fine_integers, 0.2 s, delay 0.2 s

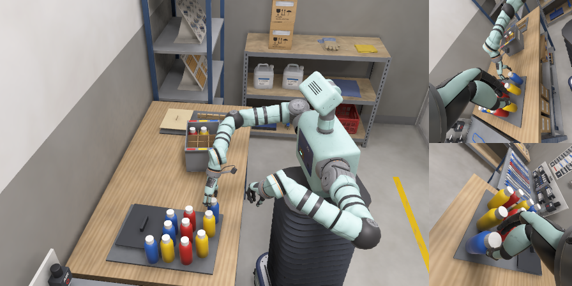R 499 64 146, -8 -11 -99, 58 80 -14, 44, tips 12 11 105, 18 68 105, 3 67 106. L 363 282 341, 4 -4 -100, -50 86 -6, 12, tips 12 -27 105, 17 -52 105, 4 -51 106. Base. Camera 608 1200 1307, -9 -80 -60, -99 12 -1
49875,6367,14616,-9578,-29369,2079,4368,1223,1106,10451,1770,6760,10544,293,6709,10565,36303,28163,34070,-8074,30010,-788,1182,1215,-2713,10484,1750,-5163,10539,353,-5146,10562,0,0,0

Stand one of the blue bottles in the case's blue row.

49827,6394,13525,-9582,-29383,2066,4374,1232,1084,10451,1767,6777,10545,297,6713,10561,36297,28166,34072,-8075,30012,-782,1172,1215,-2692,10488,1752,-5156,10539,355,-5152,10560,-3,-9,-3
